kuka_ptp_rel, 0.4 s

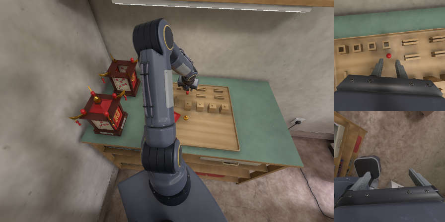R joints 28 1 1 83 -18 87 -28, 342 -464 347, 0 0 -100, 0 -100 0, 110. L joints 52 26 12 103 -56 21 45, 413 551 80, 30 28 -91, 69 -72 1, 34. Torso joints 480. Base. Head 62 55. Camera 6 64 723, 27 51 -82, 88 -47 0

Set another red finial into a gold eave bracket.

R: PTP_REL {A1 0.03, A2 -0.07, A3 -0.03, A4 -0.02, A5 0.03, A6 0.05, A7 -0.08}
L: PTP_REL {A1 -2.20, A2 7.22, A3 -3.96, A4 -4.51, A5 -4.92, A6 -2.81, A7 4.89}
L: GRIP(34.8)
